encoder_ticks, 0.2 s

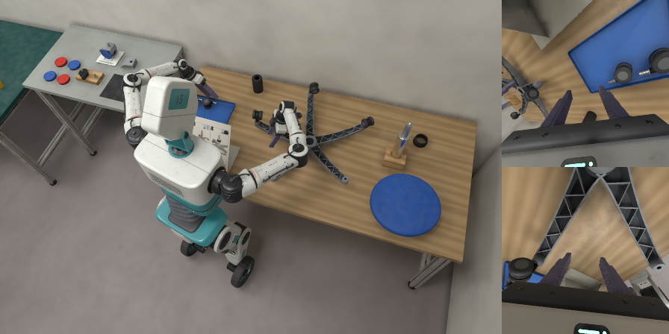R joints 82 30 -95 71 107 -78 91, 507 -127 130, -20 27 -94, -80 -59 0, 70. L joints 96 49 -120 66 -44 55 -10, 586 298 152, 17 -48 -86, 17 88 -45, 66. Torso joints 365. Base. Camera -418 -763 1806, 38 33 -87, 53 -84 -9
2982,2389,967,2857,3261,1160,3086,70,3136,2610,685,2799,1546,2679,1935,66,365,0,0,2048

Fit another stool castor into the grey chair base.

2983,2413,969,2891,3257,1135,3027,70,3135,2624,690,2801,1511,2683,1849,67,365,0,0,2048
